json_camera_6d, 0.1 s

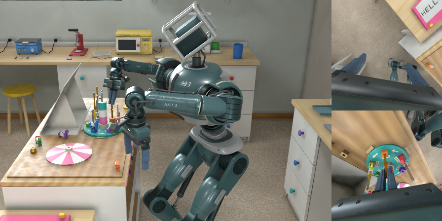R -288 -44 2098, -17 98 8, 88 19 -45, 6. L -96 155 1295, 0 93 38, -51 -33 80, 110. Base. Camera 887, 0 -93 -38
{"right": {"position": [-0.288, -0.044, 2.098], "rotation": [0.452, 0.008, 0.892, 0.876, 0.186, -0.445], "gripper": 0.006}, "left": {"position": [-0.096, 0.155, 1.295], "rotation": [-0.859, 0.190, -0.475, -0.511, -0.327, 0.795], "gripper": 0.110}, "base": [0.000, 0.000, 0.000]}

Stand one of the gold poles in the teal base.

{"right": {"position": [-0.288, -0.044, 2.098], "rotation": [0.452, 0.000, 0.892, 0.876, 0.189, -0.444], "gripper": 0.024}, "left": {"position": [-0.096, 0.154, 1.295], "rotation": [-0.859, 0.189, -0.475, -0.511, -0.326, 0.795], "gripper": 0.110}, "base": [0.000, 0.000, 0.000]}
